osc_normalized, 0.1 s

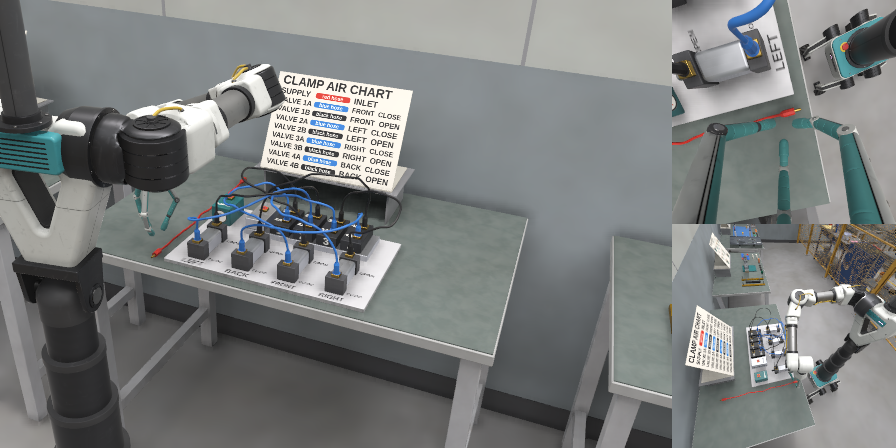R 494 44 916, 0 0 -100, -58 81 0, 29, tips 0 -21 200, 18 10 199, -19 11 199. Base. Camera -938 -674 1803, 86 14 -48, 19 -98 5

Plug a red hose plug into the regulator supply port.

[-0.013, -0.006, -0.023, 0.001, 0.001, -0.108, 0.66, 0.000, 0.000, 0.000, 0.000, 0.000, 0.000, 0.000, 0.000, 0.000, 0.000, 0.000, 0.000]
